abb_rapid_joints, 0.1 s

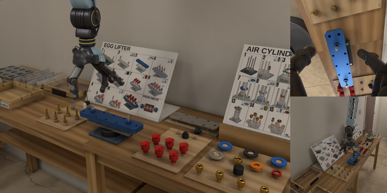R joints -10 66 0 107 2 7 27, 623 101 939, 0 0 -100, 95 -32 0, 94, tips 0 -65 176, 30 119 162, 0 53 178, -30 125 157. Torso joints 867. Base. Camera -279 -722 1381, 79 50 -36, 53 -85 -1
MoveAbsJ [-10.1,66.3,0.0,106.9,1.6,6.9,27.1], vmax, fine, tool0;
g_MoveTo 94.1;
Set_thumb [0.0,-64.6,175.9];
Set_index [30.3,119.3,161.6];
Set_middle [0.0,52.9,177.9];
Set_ring [-30.3,125.0,156.5];
Set_torso [867.3];
Set_base [0.0,0.0,0.0];

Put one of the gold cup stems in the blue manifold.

MoveAbsJ [-13.7,66.5,-0.7,105.4,5.5,8.3,31.5], vmax, fine, tool0;
g_MoveTo 75.8;
Set_thumb [0.0,-55.5,175.9];
Set_index [30.3,124.4,156.3];
Set_middle [0.0,41.9,177.9];
Set_ring [-30.3,124.3,156.7];
